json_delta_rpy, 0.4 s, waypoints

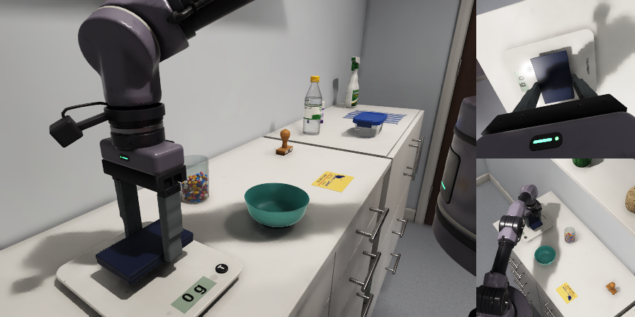R 493 448 57, -1 0 -100, 100 0 -1, 73. Camera 182 671 306, 55 -77 -34, -82 -58 -1

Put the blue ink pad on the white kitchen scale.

{"arm": {"position": {"x": 0.6, "y": 0.3, "z": -3.4}, "rotation": {"roll": -0.2, "pitch": -0.4, "yaw": 0.0}, "grip": 0.60}}
